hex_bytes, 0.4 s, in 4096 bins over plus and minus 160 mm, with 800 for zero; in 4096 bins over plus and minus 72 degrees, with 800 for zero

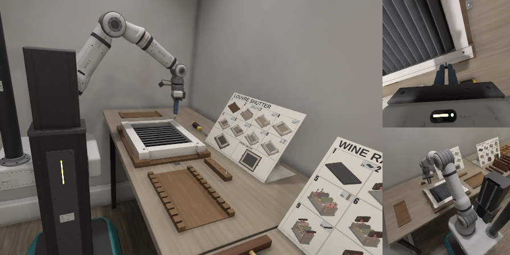R -57 320 1192, 0 100 0, -20 1 98, 8. Base. Camera 445, 3 32 95, 100 -9 0

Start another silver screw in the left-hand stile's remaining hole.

89EA4D8EF7F6807796FF7800800800
